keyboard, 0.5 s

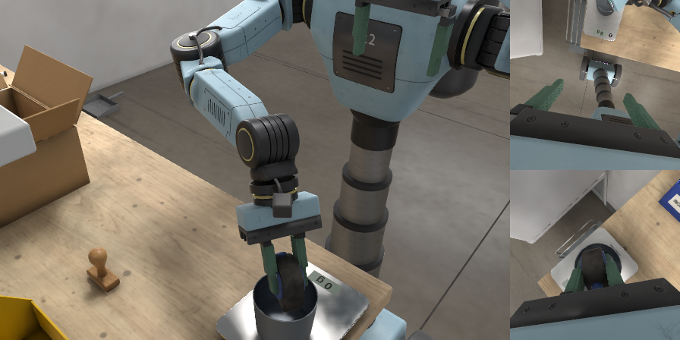R 49 524 467, 15 88 -44, -94 0 -33, 32. L 207 258 664, 0 100 0, -75 0 66, 110. Camera 651, 0 57 82, 100 0 0

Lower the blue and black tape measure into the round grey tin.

R> f59 x32
